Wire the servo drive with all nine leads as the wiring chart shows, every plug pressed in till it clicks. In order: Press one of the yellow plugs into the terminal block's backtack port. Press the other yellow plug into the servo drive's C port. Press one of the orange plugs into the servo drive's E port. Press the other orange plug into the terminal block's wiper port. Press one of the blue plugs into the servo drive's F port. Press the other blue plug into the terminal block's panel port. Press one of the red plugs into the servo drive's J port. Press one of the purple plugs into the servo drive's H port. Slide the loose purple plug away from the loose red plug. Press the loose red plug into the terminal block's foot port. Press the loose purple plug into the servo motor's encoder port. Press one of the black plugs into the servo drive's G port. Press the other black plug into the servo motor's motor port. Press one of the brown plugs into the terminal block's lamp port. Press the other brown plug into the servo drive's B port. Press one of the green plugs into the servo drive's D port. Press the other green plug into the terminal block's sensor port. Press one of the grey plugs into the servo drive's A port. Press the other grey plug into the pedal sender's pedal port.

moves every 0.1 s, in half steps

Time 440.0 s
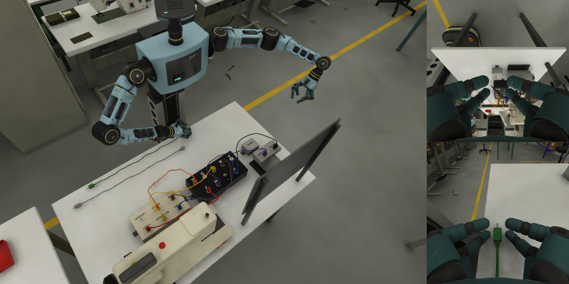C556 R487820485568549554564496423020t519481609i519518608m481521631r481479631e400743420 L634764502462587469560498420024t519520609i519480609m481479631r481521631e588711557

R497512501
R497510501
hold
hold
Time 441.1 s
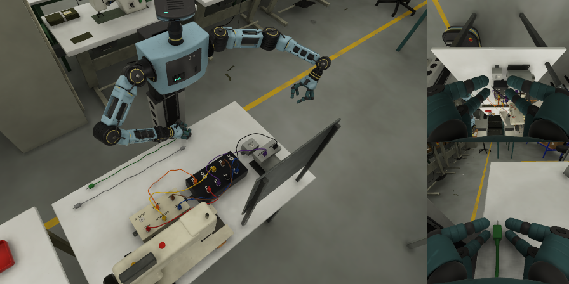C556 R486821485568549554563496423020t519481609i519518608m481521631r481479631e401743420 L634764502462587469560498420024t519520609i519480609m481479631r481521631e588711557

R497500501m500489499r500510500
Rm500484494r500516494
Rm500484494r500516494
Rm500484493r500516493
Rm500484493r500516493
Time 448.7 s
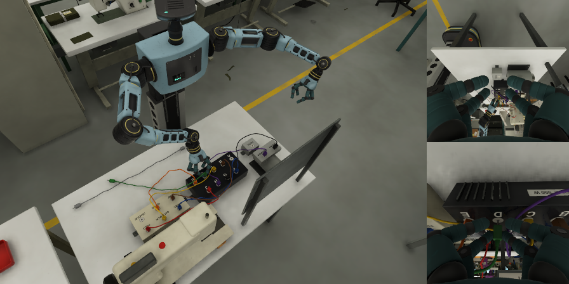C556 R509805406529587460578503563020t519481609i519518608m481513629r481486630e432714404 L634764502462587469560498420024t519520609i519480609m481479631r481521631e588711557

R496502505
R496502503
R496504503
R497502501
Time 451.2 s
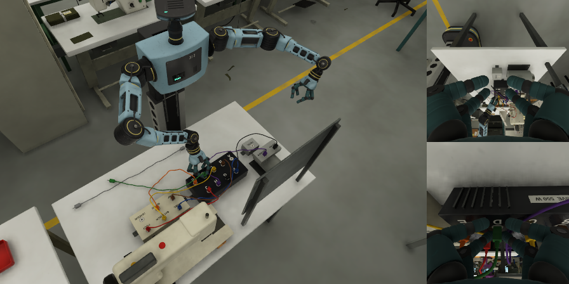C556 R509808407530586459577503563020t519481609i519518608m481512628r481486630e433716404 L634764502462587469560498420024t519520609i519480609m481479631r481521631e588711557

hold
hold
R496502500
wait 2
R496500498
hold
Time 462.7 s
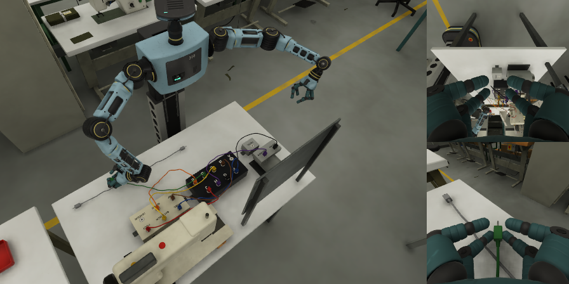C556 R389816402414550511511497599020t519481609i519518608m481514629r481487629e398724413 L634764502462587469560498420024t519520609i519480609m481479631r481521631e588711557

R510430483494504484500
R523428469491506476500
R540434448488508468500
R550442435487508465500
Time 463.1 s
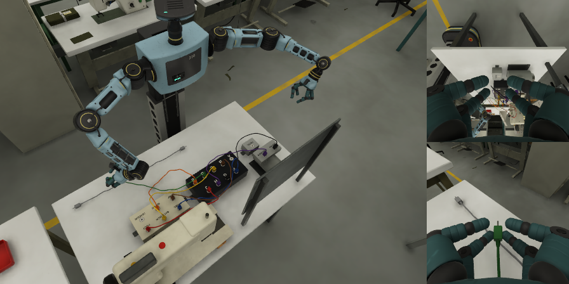C556 R394805396422562511514500599020t519481609i519518608m481514629r481487629e389717416 L634764502462587469560498420024t519520609i519480609m481479631r481521631e588711557

R555450431487508465500
R550454435487508465500
R540460443486508465500
R531464453486508465500
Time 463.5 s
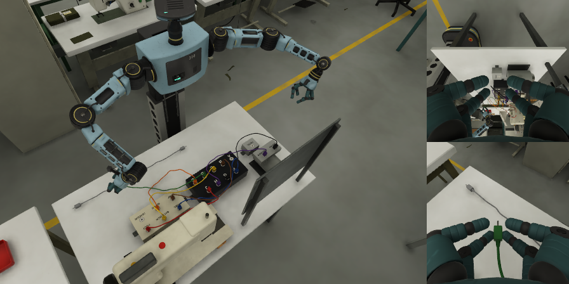C556 R403799385437577509519504598020t519481609i519518608m481514629r481487629e386713418 L634764502462587469560498420024t519520609i519480609m481479631r481521631e588711557

R526468459486508465500
R522472462486508463500
R522474462486508463500
R521476465486508463500
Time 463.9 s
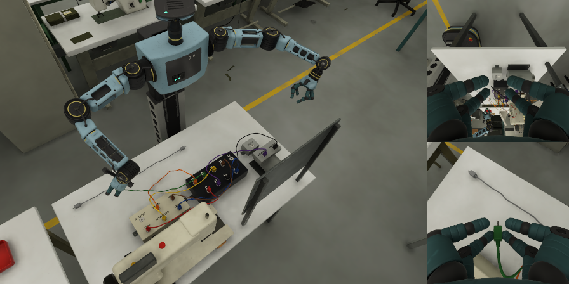C556 R407794379455589505525507597020t519481609i519518608m481514629r481487629e381710421 L634764502462587469560498420024t519520609i519480609m481479631r481521631e588711557

R520478467486508465500
R519480469484508464500
R519484469484508464500
R517484468486508463500
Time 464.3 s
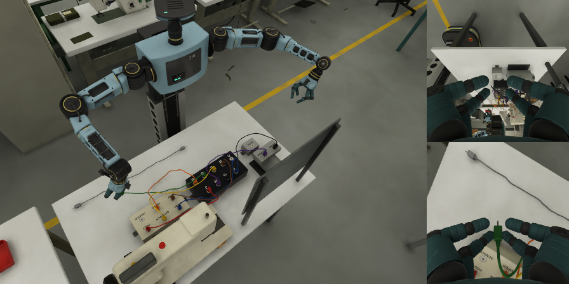C556 R412792373474597499531509595020t519481609i519518608m481514629r481487629e377709425 L634764502462587469560498420024t519520609i519480609m481479631r481521631e588711557

R517486468486508463500
R517490468486508463500
R517494468486506463500
R520496467486506463500
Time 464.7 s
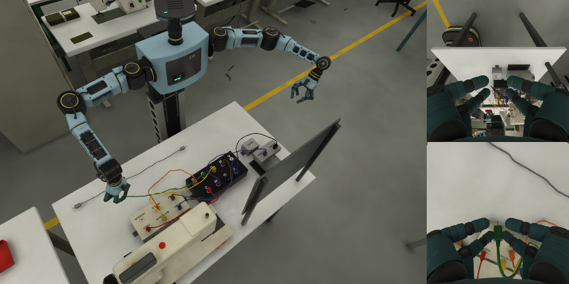C556 R416790367495600493537509592020t519481609i519518608m481513629r481487629e375708428 L634764502462587469560498420024t519520609i519480609m481479631r481521631e588711557

R522498466485508462500
R528500464485508462500
R537504462484508464500
R546508458486508465500
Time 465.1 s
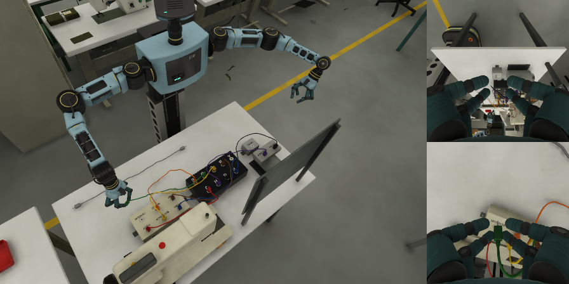C556 R421790361512598485542508590020t519481609i519518608m481513629r481487629e374708430 L633764502462587469560498420024t519520609i519480609m481479631r481521631e588711557

R553514457486508463500
R557522458486508463500
R552528465486508463500
R541534473486508465500
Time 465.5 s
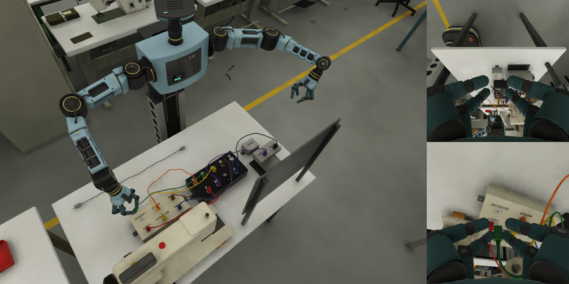C556 R431793353532592478548505588020t519481609i519518608m481513629r481487629e377709426 L634764502462587469560498420024t519520609i519480609m481479631r481521631e588711557

R529542480489508473500
R519552487
R511556492
R506554496
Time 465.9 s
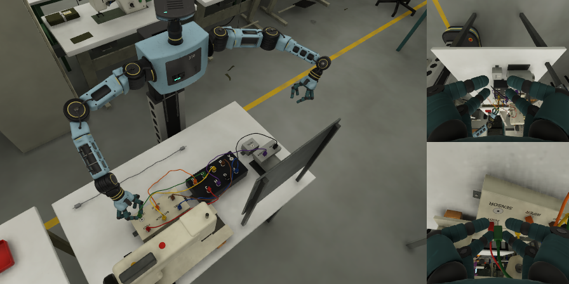C556 R435802350541587472551503586020t519481609i519518608m481513629r481487629e380711423 L634764502462587469560498420024t519520609i519480609m481479631r481521631e588711557

R503538499498500499500
hold
hold
hold
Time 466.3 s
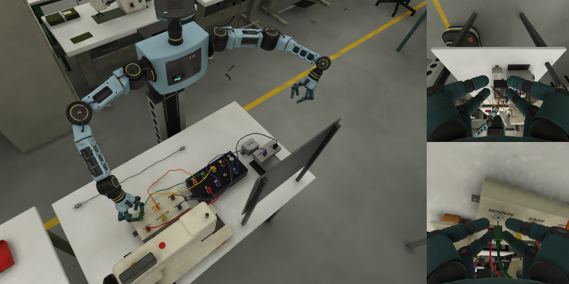C556 R436805350542586472551504586020t519481609i519518608m481513629r481487629e382713421 L634764502462587469560498420024t519520609i519480609m481479631r481521631e588711557

hold
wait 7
R501500503
R501502503
R500502504
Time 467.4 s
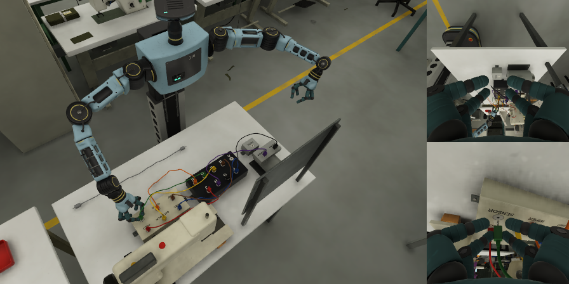C556 R436805350542586472551504586020t519481609i519518608m481513629r481487629e382713421 L634764502462587469560498420024t519520609i519480609m481479631r481521631e588711557

R500502504
R499502502
R499504502
R499504502
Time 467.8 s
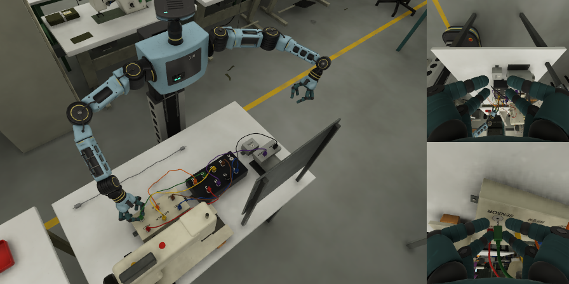C556 R436806350542586472551504586020t519481609i519518608m481513629r481487629e382713421 L634764502462587469560498420024t519520609i519480609m481479631r481521631e588711557

R499504502
hold
R497504501
R496504503
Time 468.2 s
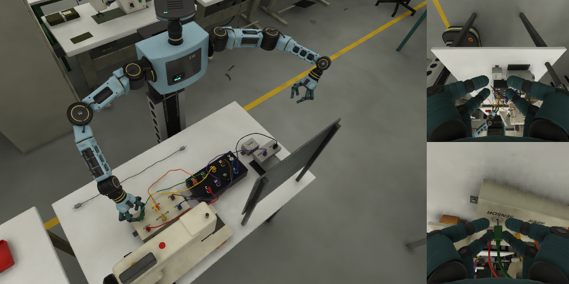C556 R436807350542586472551504586020t519481609i519518608m481513629r481487629e383713420 L634764502462587469560498420024t519520609i519480609m481479631r481521631e588711557

R496504503
R496502503
hold
R499502502
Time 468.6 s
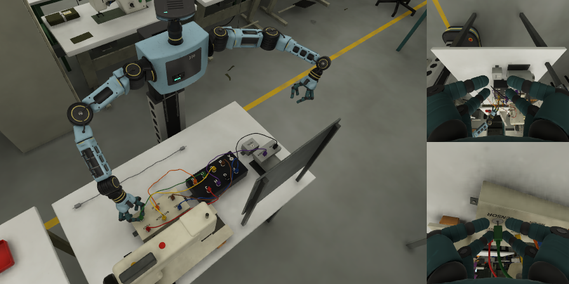C556 R436807350542586472551504586020t519481609i519518608m481513629r481487629e383713420 L634764502462587469560498420024t519520609i519480609m481479631r481521631e588711557

hold
R499500502
hold
hold
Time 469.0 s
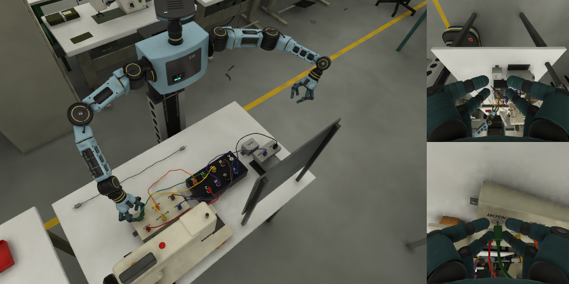C556 R436808350542586471551504586020t519481609i519518608m481513629r481487629e383713420 L634764502462587469560498420024t519520609i519480609m481479631r481521631e588711557

R499502502
R499506502
R499510502
R499512502
R499512502
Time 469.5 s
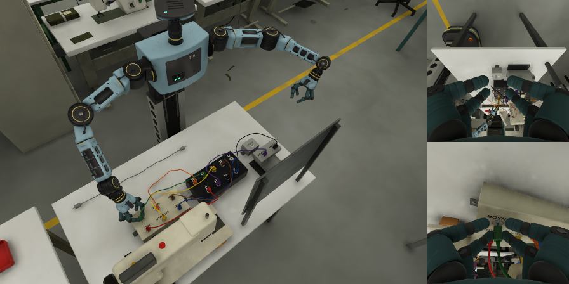C556 R436809350542586471551504586020t519481609i519518608m481513629r481487629e383714420 L634764502462587469560497420024t519520609i519480609m481479631r481521631e588711557

R500510500
R499508502
R499510502
R499512502
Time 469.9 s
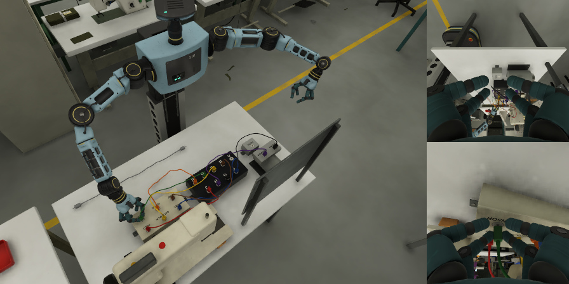C556 R436809350542586471551504586020t519481609i519518608m481513629r481487629e384714420 L634764502462587469560497420024t519520609i519480609m481479631r481521631e588711557

hold
R500512500
hold
R499512502
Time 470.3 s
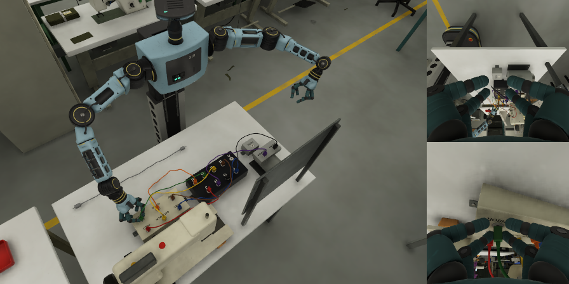C556 R436810350542586471551504586020t519481609i519518608m481513629r481487629e384714419 L634764502462587468560497420024t519520609i519480609m481479631r481521631e588711557

R499514502
hold
hold
R499512502
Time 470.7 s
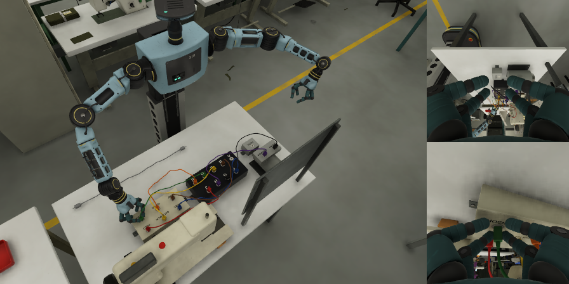C556 R436811350542586471551504586020t519481609i519518608m481513629r481487629e384715419 L634764502462587469560498420024t519520609i519480609m481479631r481521631e588711557

R499512502
hold
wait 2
R498504499
R497504501
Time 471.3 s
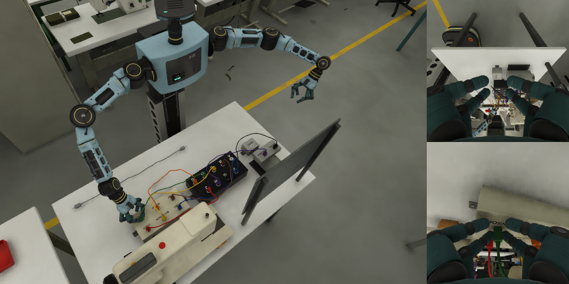C556 R436811350542586471551504586020t519481609i519518608m481513629r481487629e385715419 L634764502462587468560497420024t519520609i519480609m481479631r481521631e588711557

hold
R499504502
R499502502
R499500502
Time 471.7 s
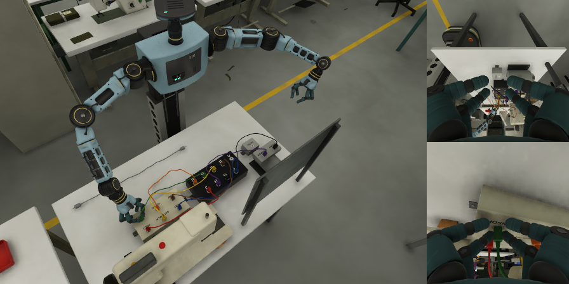C556 R436811350542586471551504586020t519481609i519518608m481513629r481487629e384715419 L634764502462587469560498420024t519520609i519480609m481479631r481521631e588711557

hold
hold
hold
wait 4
Rm500509499r500491499
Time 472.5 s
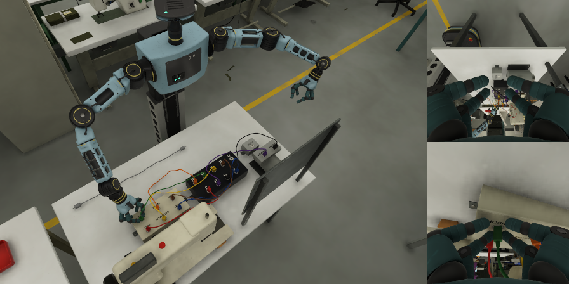C556 R436811350542586471551504586020t519481609i519518608m481513629r481486629e384715419 L634764502462587469560498420024t519520609i519480609m481479631r481521631e588711557

Rm500507498r500492499
Rm500507498r500493498
Rm500507501r500494501
Rm500503503r500498502
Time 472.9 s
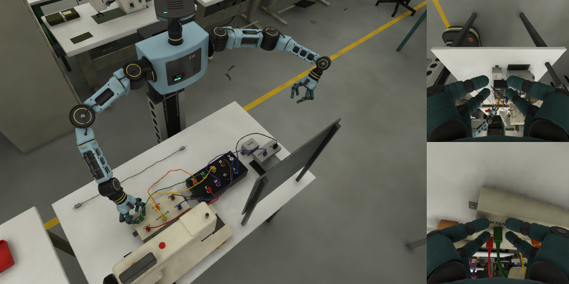C556 R436811350542586472551504586020t519481609i519518608m481522628r481478628e384715419 L634764502462587469560498420024t519520609i519480609m481479631r481521631e588711557

Rm500500503r500500503
Rm500499502
hold
Rm500499501
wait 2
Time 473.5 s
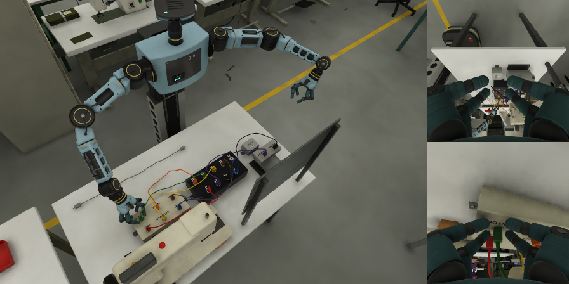C556 R436811350542586472551504586020t519481609i519518608m481521631r481479631e384715419 L634764502462587469560498420024t519520609i519480609m481479631r481521631e588711557

R495482502
R491464505
R483442508
R479428517502502501500
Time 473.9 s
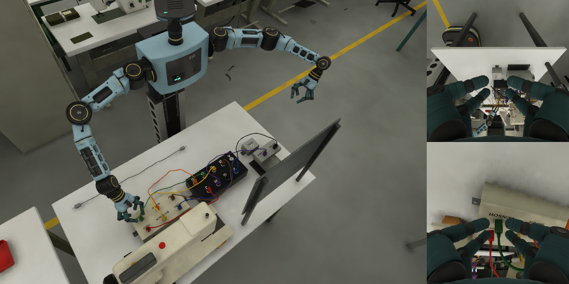C556 R434805351541586471551504586020t519481609i519518608m481521631r481479631e382713421 L634764502462587469560498420024t519520609i519480609m481479631r481521631e588711557

R473424529511508501500
R470426541522516501500
R464434554529522500500
R461438564533524500500
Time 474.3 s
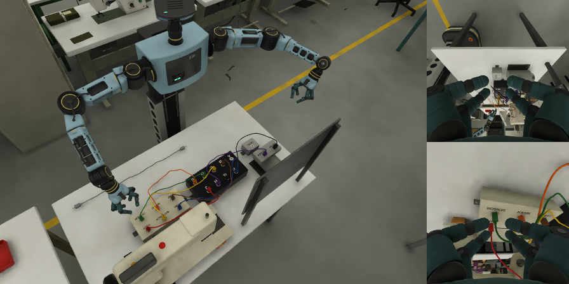C556 R429793358539589477559495581020t519481609i519518608m481521631r481479631e374708429 L634764502462587469560498420024t519520609i519480609m481479631r481521631e588711557

R460446567533526500500
R462454568533526500500
R466466568533526500500
R470474565535526501500
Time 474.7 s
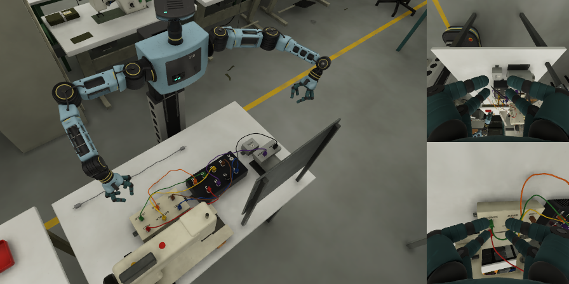C556 R423786369536593488570482569020t519481609i519518608m481521631r481479631e368705437 L633764502462587469560498420024t519520609i519480609m481479631r481521631e588711557

R477482562535526501500
R483488560535526501500e488498521
R493494563535526501500
R500498566535526501500
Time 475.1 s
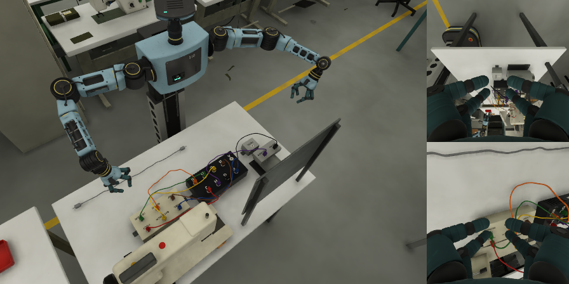C556 R420784379534594501580470552020t519481609i519518608m481521631r481479631e366704442 L634764502462587469560498420024t519520609i519480609m481479631r481521631e588711557

R509500570535526501500
R516500574535526501500
R524498577533526500500
R529498580533526500500
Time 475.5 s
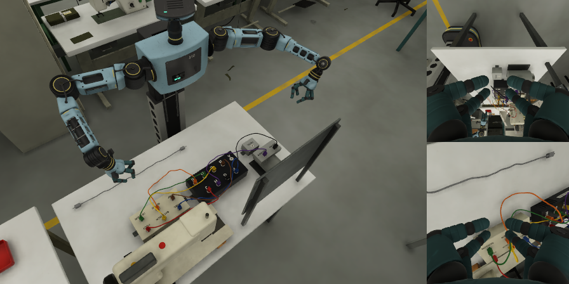C556 R423784391535593513587463533020t519481609i519518608m481521631r481479631e365703444 L634764502462587469560498420024t519520609i519480609m481479631r481521631e588711557

R533496581533526500500
R537498581535526501500
R540498580535524501500
R545496578534526498500
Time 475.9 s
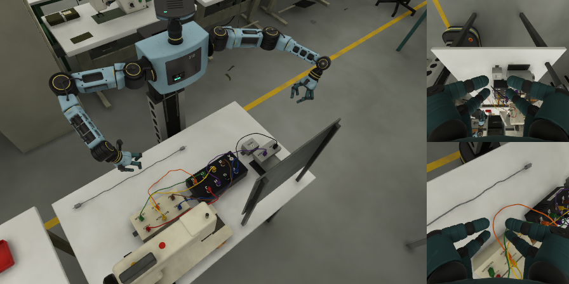C556 R430784404537590525590459513020t519481609i519518608m481521631r481479631e364701446 L634764502462587469560498420024t519520609i519480609m481479631r481521631e588711557

R545498578534526498500
R548498577533526500500
R549500574533526500500
R550502568533526500500
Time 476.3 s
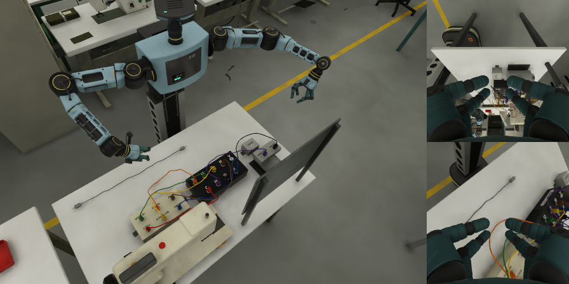C556 R438784417542584535591459491020t519481609i519518608m481521631r481479631e364700446 L634764502462587469560498420024t519520609i519480609m481479631r481521631e588711557

R550502563533526500500e504510486
R549504560533526500500
R549506560533526500500
R550510559533526500500
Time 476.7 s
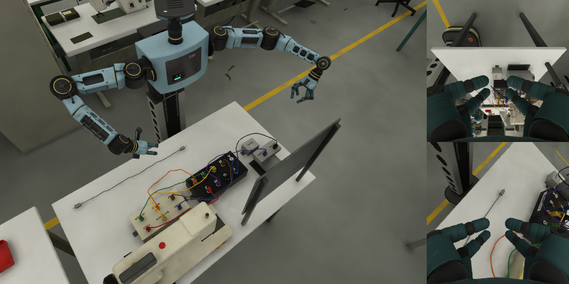C556 R447785427547577543588463470020t519481609i519518608m481521631r481479631e365702444 L634764502462587469560498420024t519520609i519480609m481479631r481521631e588711557

R552516559533526500500
R553522558533526500500
R553530556533526500500
R553534556533526500500
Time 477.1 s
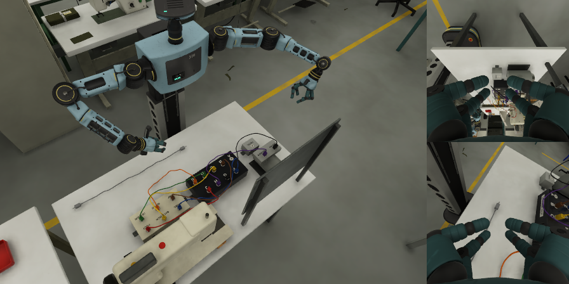C556 R456788436554568550582471451020t519481609i519518608m481521631r481479631e368704438 L634764502462587469560498420024t519520609i519480609m481479631r481521631e588711557

R556540555533526500500
R557544553532526502500
R555550552530528501500
R551552551530528501500
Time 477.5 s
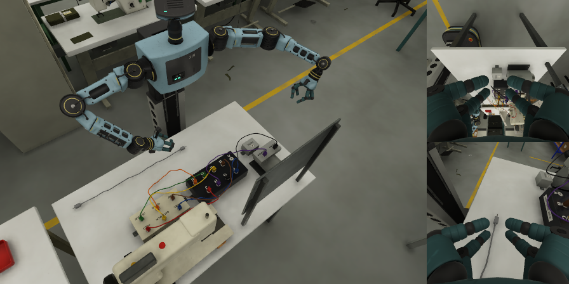C556 R466796445561559553573482434020t519481609i519518608m481521631r481479631e374709429 L634764502462587469560498420024t519520609i519480609m481479631r481521631e588711557

R550556545530528501500
R548560540529524500500
R546568535522520501500e552568465
R542572528515514500500
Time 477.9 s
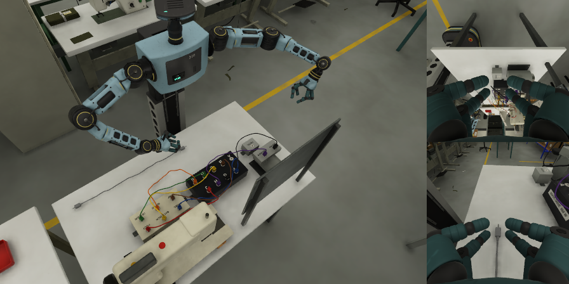C556 R474806452568550553564494424020t519481609i519518608m481521631r481479631e383718421 L634764502462587469560497420024t519520609i519480609m481479631r481521631e588711557

R535568521e538570489
R526556515504506500500
R514538507
hold
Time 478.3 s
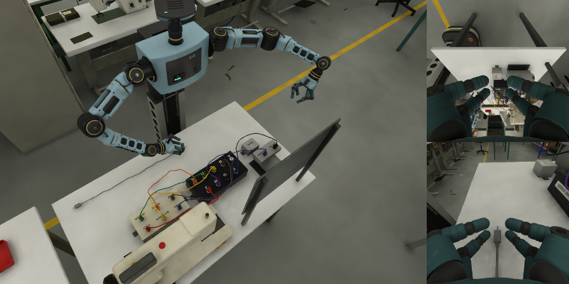C556 R479814454570548553562497422020t519481609i519518608m481521631r481479631e389728420 L634764502462587469560498420024t519520609i519480609m481479631r481521631e588711557

hold
hold
R499500502
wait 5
R496500498
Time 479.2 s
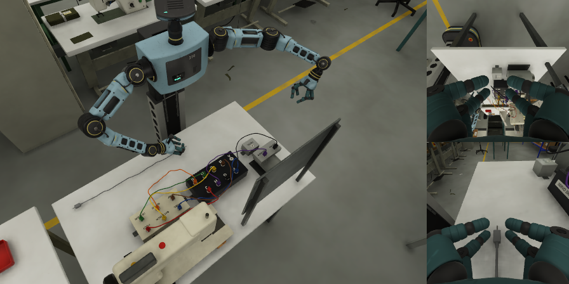C556 R479815454570549553562497421020t519481609i519518608m481521631r481479631e389729420 L634764502462587469560498420024t519520609i519480609m481479631r481521631e588711557

hold
hold
hold
hold
R497502501
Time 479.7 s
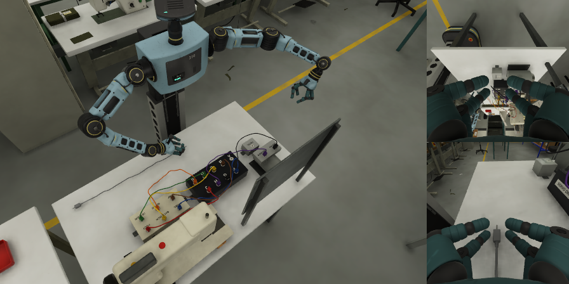C556 R479815454570549553562497421020t519481609i519518608m481521631r481479631e389729420 L634764502462587469560498420024t519520609i519480609m481479631r481521631e588711557

R498506504
R497510505e499512506
R498512504
R496514503
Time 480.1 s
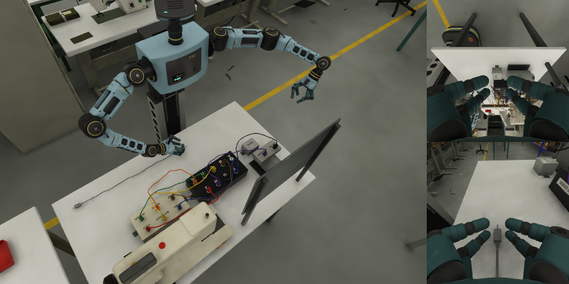C556 R479817454570549553562497421020t519481609i519518608m481521631r481479631e389730420 L634764502462587469560498420024t519520609i519480609m481479631r481521631e588711557

R496516500
R497516501e498516508
R497514501
R498514499
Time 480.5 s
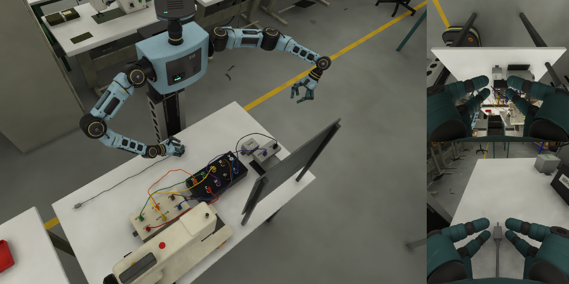C556 R479819454570549553562497421020t519481609i519518608m481521631r481479631e389733421 L634764502462587469560498420024t519520609i519480609m481479631r481521631e588711557

R498514499
R498512499
R497508501e499510506
hold
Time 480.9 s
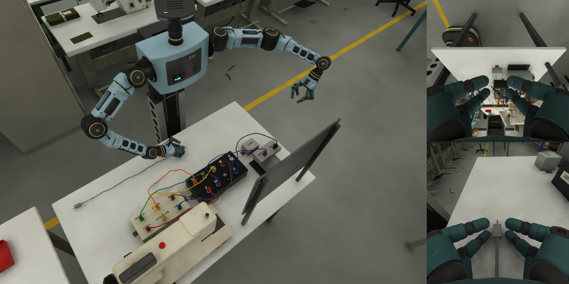C556 R479821454570549553562497421020t519481609i519518608m481521631r481479631e389734422 L634764502462587469560498420024t519520609i519480609m481479631r481521631e588711557

hold
hold
hold
R501500503
R502498505
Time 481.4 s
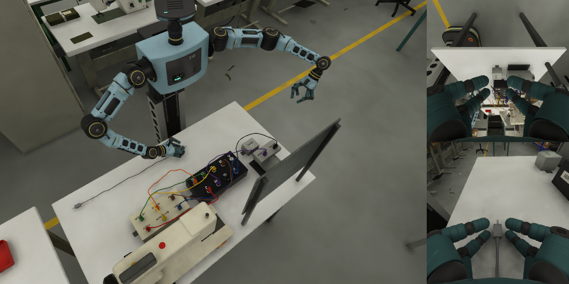C556 R479821454570549553562497421020t519481609i519518608m481521631r481479631e389735423 L634764502462587469560498420024t519520609i519480609m481479631r481521631e588711557

hold
hold
hold
hold
Rm500489499r500510500
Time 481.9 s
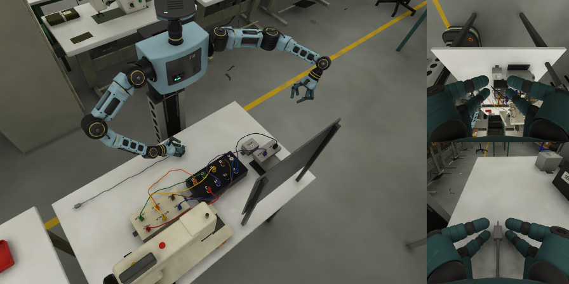C556 R479821455570549553562497421020t519481609i519518608m481521631r481479631e389735423 L634764502462587469560498420024t519520609i519480609m481479631r481521631e588711557

Rm500484494r500516494
Rm500484494r500516494
Rm500484493r500516493
Rm500484493r500516493
hold
Rm500485493
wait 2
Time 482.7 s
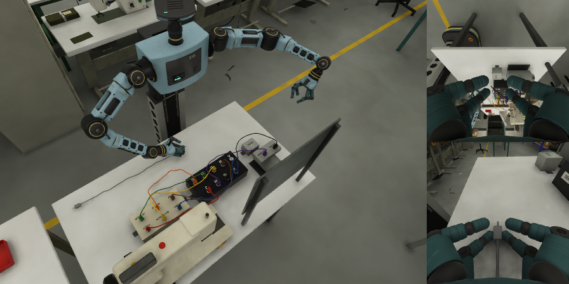C556 R479821455570549553562497421020t519481609i519518608m481513629r481486629e389735423 L634764502462587469560498420024t519520609i519480609m481479631r481521631e588711557

R499484502e491494505
R501468503
R504452506
R510444511497498501500
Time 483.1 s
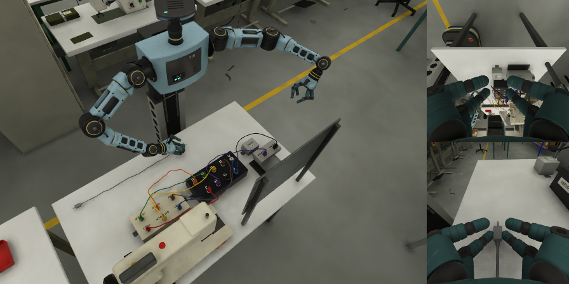C556 R480816455570549552562497421020t519481609i519518608m481513629r481486629e387733423 L634764502462587469560498420024t519520609i519480609m481479631r481521631e588711557

R530442525493494501500
R553448538487490500500
R575456557485486500500
R589464568483486499500e601500439
